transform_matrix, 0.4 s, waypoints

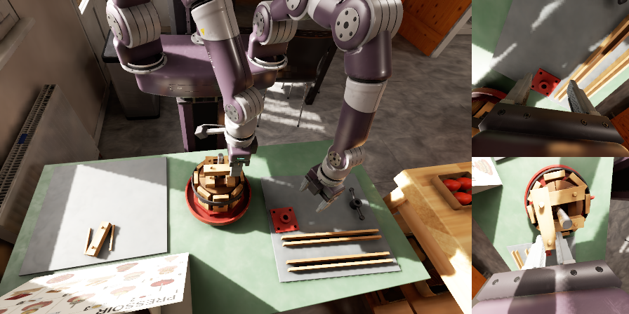R 377 36 235, 0 0 -100, -100 7 0, 24. L 452 281 130, 0 0 -100, 94 33 0, 70. Base. Camera 724 -72 760, -58 18 -80, 18 98 9
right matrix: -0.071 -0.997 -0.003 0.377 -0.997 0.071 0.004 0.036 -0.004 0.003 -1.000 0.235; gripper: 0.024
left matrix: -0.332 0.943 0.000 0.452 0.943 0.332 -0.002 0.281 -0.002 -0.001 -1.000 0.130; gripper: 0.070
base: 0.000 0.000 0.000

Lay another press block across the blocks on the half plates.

right matrix: -0.071 -0.997 -0.002 0.379 -0.997 0.071 0.003 0.035 -0.003 0.003 -1.000 0.233; gripper: 0.000
left matrix: -0.332 0.943 0.000 0.452 0.943 0.332 -0.001 0.281 -0.001 0.000 -1.000 0.130
